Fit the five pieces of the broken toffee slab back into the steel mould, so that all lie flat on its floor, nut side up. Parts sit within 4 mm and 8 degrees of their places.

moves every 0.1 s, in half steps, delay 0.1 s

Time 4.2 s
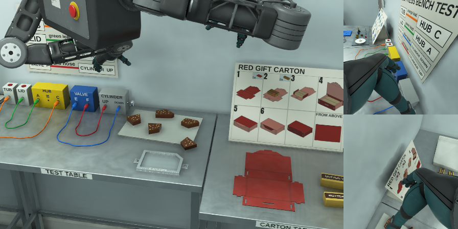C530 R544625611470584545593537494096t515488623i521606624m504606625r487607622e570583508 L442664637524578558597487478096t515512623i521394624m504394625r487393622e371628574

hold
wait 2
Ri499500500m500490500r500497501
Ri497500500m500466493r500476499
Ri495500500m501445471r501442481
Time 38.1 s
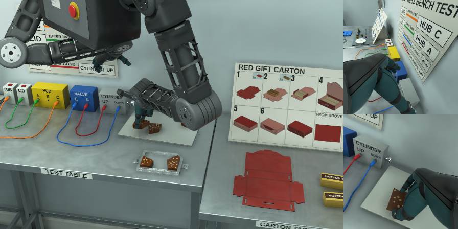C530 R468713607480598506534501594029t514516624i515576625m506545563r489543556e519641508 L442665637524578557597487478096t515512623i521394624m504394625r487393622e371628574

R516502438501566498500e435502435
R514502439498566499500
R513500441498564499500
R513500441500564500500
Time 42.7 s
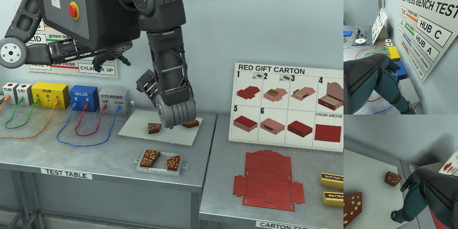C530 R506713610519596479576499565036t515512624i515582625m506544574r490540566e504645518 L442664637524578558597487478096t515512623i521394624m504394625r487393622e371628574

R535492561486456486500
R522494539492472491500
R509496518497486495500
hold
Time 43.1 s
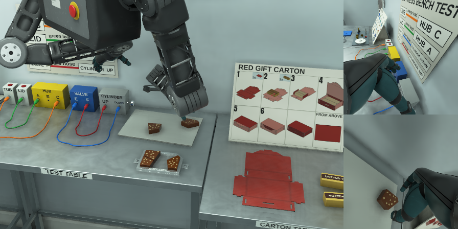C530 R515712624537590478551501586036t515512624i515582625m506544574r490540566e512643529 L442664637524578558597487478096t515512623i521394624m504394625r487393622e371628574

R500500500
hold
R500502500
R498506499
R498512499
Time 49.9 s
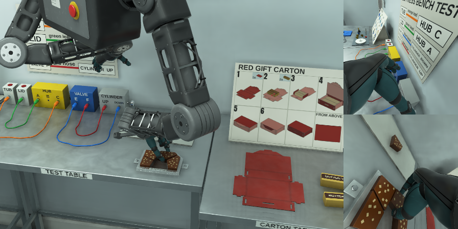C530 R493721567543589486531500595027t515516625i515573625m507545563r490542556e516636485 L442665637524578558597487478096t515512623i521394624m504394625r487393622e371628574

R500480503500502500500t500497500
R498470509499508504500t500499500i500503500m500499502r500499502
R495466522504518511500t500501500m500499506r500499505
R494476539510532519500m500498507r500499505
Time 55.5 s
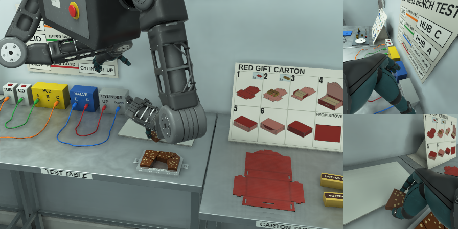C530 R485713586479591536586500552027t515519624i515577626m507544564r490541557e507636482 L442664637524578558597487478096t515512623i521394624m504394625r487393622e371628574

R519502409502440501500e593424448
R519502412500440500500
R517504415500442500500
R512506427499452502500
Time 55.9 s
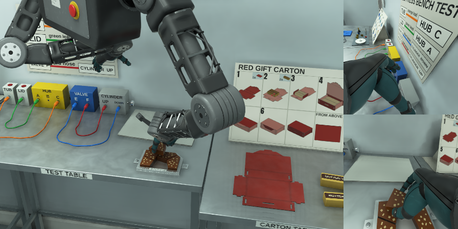C530 R488714565465591523554500584027t515519624i515577626m507545563r489542556e527620470 L442665637524578558597487478096t515512623i521394624m504394625r487393622e371628574

R507506448499464502500
R505504473502478501500
hold
R500502497
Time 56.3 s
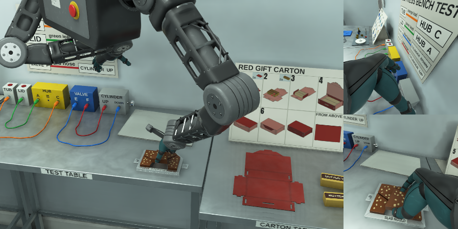C530 R490715555460591514533500594027t515519624i515577626m507545563r489542556e534612467 L442665637524578558597487478096t515512623i521394624m504394625r487393622e371628574

hold
hold
R499504494
R498506490
R496508492
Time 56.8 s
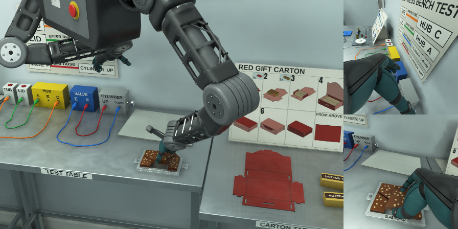C530 R490715555460591514533500594027t515519624i515577626m507545563r489542556e534612466 L442664637524578558597487478096t515512623i521394624m504394625r487393622e371628574

R497508495
R498510499
R500512500
R501510506
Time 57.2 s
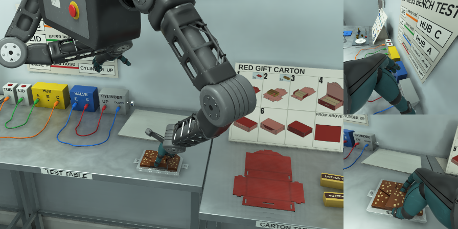C530 R489717553460591514533500594027t515519624i515577626m507545563r489542556e532612465 L442665637524578558597487478096t515512623i521394624m504394625r487393622e371628574

R501506511
R499504510507500498500
R499504502515500494500e451510475
R497504495516500493500
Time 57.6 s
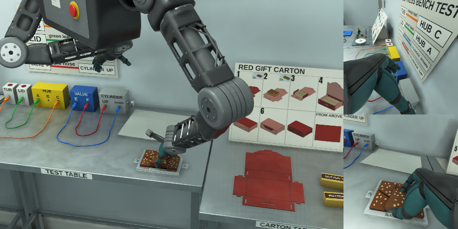C530 R489719555461591517533497594027t515518625i515576626m507545563r489542556e530614465 L442664637524578558597487478096t515512623i521394624m504394625r487393622e371628574

R499506494514500493500e464506483
R499506494511500496500
R500502497e502502501
Re496502499
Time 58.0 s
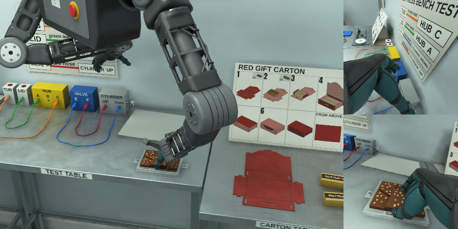C530 R489719555465590526533486593027t515518625i515576626m507545563r489542556e523615462 L442665637524578558597487478096t515512623i521394624m504394625r487393622e371628574

hold
hold
Rt500505499i501495499
R500502500502500501500t500501500i500499500
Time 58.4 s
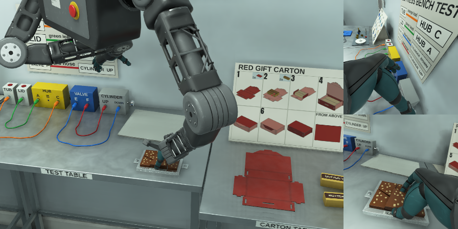C530 R489719555465590526533485593027t515519625i515576626m507545563r489542556e522615461 L442664637524578558597487478096t515512623i521394624m504394625r487393622e371628574

Rt500498500i500502500
R500500500t500496500i500503500
R497490500t499493500i500505500m500500502r500499502
R500474500t499493500m500499506r500499505
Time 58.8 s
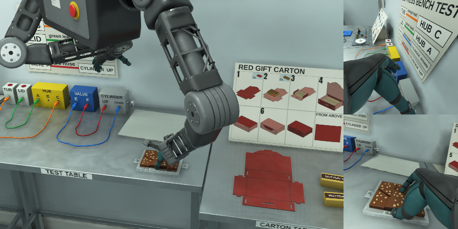C530 R489719554464589527533485593031t516517624i515579626m507545563r489542556e523615462 L442665637524578558597487478096t515512623i521394624m504394625r487393622e371628574

R515456497498500499500i500502500r500499505
R531440497494500501500t500499500i500499500m500500506r501499506
R552432494492500504500m500500506r501499505
R572432492489500504500t500501500
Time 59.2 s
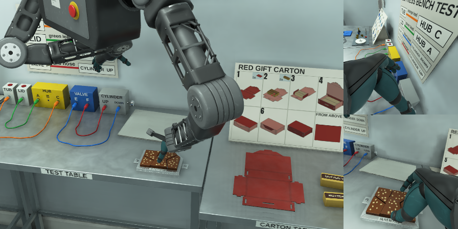C530 R493709554464590524533488594037t515511624i515582626m507544570r490541563e525609457 L442665637524578558597487478096t515512623i521394624m504394625r487393622e371628574

R581434490488500505500r500500502
R579440490488500505500
R560454490491500505500m500500501
R539468494495500503500
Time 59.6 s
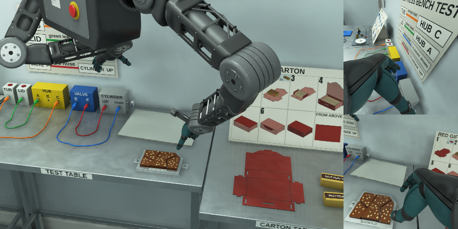C530 R510695551461591516533497594036t515512624i515581626m507544574r490540566e542591459 L442665637524578558597487478096t515512623i521394624m504394625r487393622e371628574

R517484496
R506496499
hold
hold
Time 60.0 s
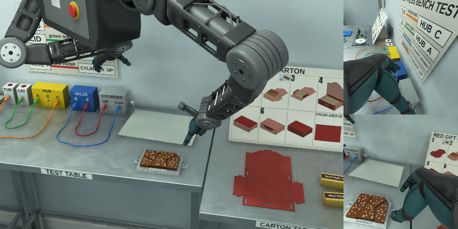C530 R514692550460590515533499594036t515512624i515581626m507544574r490540566e545585460 L442665637524578558597487478096t515512623i521394624m504394625r487393622e371628574

hold
hold
hold
hold
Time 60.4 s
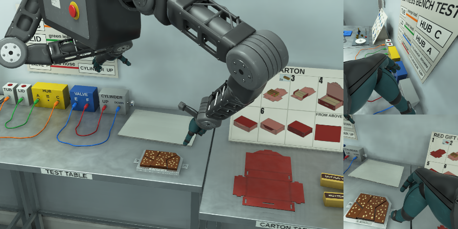C530 R514692550460590515533499594036t515512624i515581626m507544574r490540566e545585460 L442665637524578558597487478096t515512623i521394624m504394625r487393622e371628574

hold
hold
hold
hold
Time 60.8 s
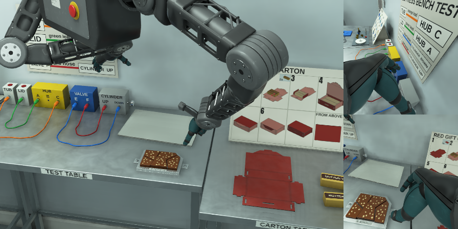C530 R514692550460590515533499594036t515512624i515581626m507544574r490540566e545585460 L442665637524578558597487478096t515512623i521394624m504394625r487393622e371628574

done
